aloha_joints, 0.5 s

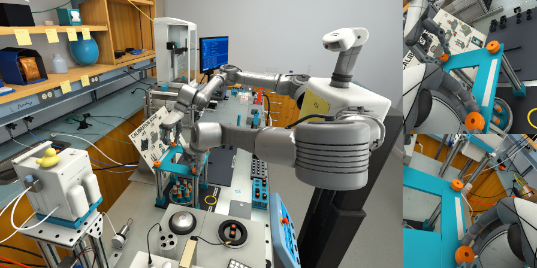R joints 83 47 -81 101 73 -47 31, 698 -24 237, 0 0 -100, 66 75 0, 18, tips 16 34 133, 26 70 135, 6 68 134, -11 45 62. L joints 90 74 -96 126 88 -33 8, 576 169 235, 0 1 -100, -46 89 1, 19, tips 16 -33 134, 26 -69 136, 7 -67 135, -11 -44 63. Torso joints 857. Base. Camera 528 829 731, 4 -89 -46, -100 -6 3
[1.575, 1.289, -1.680, 2.191, 1.528, -0.568, 0.144, 0.18, 0.016, -0.033, 0.134, 0.026, -0.069, 0.136, 0.007, -0.067, 0.135, -0.011, -0.044, 0.063, 1.451, 0.813, -1.406, 1.769, 1.265, -0.825, 0.533, 0.18, 0.016, 0.034, 0.133, 0.026, 0.070, 0.135, 0.006, 0.068, 0.134, -0.011, 0.045, 0.062, 0.857, 0.000, 0.000, 0.000]

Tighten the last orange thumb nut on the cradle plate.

[1.413, 1.079, -1.302, 1.768, 2.255, -1.210, -1.196, 0.04, 0.015, -0.039, 0.133, 0.025, -0.062, 0.134, 0.007, -0.064, 0.134, -0.011, -0.046, 0.060, 1.437, 0.675, -1.401, 1.831, 0.857, -1.388, 1.580, 0.04, 0.016, 0.045, 0.131, 0.025, 0.063, 0.133, 0.006, 0.064, 0.133, -0.011, 0.047, 0.060, 0.857, 0.000, 0.000, 0.000]
